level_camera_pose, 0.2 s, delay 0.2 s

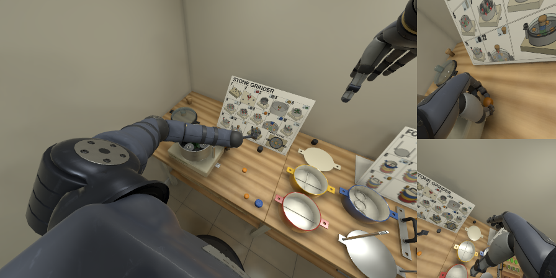R 319 194 308, 0 100 0, 64 0 77, 96, tips 15 -12 123, 21 106 124, 4 106 125, -13 107 122, -28 104 102. L 99 696 501, 0 100 0, 21 0 -98, 6, tips 15 -31 124, 16 -61 125, 7 -44 69, -10 -40 61, -21 -40 55. Base. Head 40 52. Camera 711, 0 78 62, 100 0 0
R580548327500600500564500577096t500500500i500500500m500500500r500500500l500500500 L525674375500600500521500402006t500500500i500500500m500500500r500500500l500500500 B500500500 E500500

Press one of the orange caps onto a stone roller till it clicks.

L525668376500600500521500402000t501487496i502513496m500500496r500499497l500500497
